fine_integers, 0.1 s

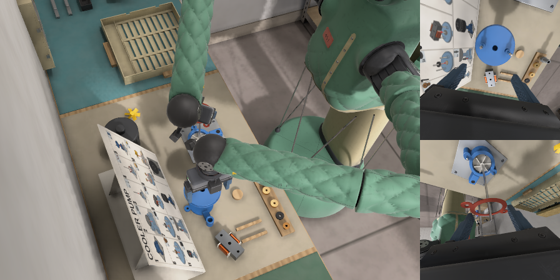R 689 128 193, -41 -48 -78, 76 -65 0, 75. L 757 384 180, 0 0 -100, -100 -5 0, 100. Base. Camera 987 878 1306, -22 -49 -85, -94 34 5
68862,12773,19257,24760,11300,-8783,7493,75713,38405,17963,-22754,21650,28,9955,0,0,0

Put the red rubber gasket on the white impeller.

68892,12806,14204,24745,11334,-8744,7289,75685,38497,17930,-22759,21653,19,9955,1,0,3
